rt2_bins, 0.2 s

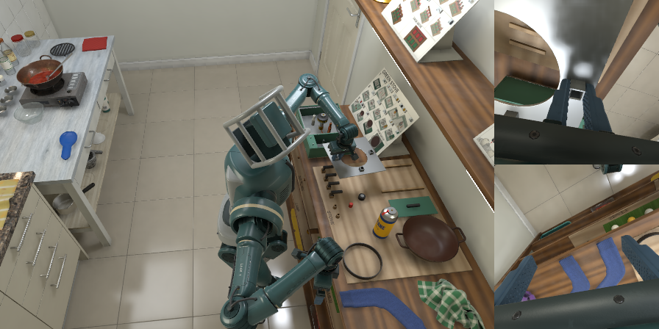R 271 -366 297, 0 0 -100, 0 100 0, 110. L 353 322 151, -8 19 -98, -93 -37 0, 18. Base. Camera 139 -852 1390, -12 65 -75, 99 16 -1

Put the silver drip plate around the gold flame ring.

0 128 128 128 128 128 128 0 104 151 137 127 128 171 234 128 128 128
